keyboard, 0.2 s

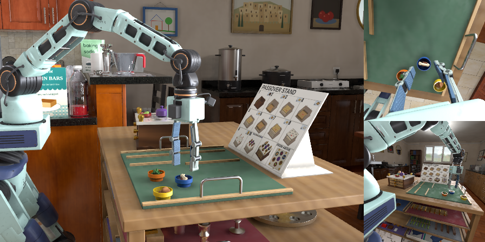R 10 294 1019, 0 100 0, 68 0 -74, 62. Base. Camera 376, 0 17 98, 100 -1 0

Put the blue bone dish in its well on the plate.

> a1 f5
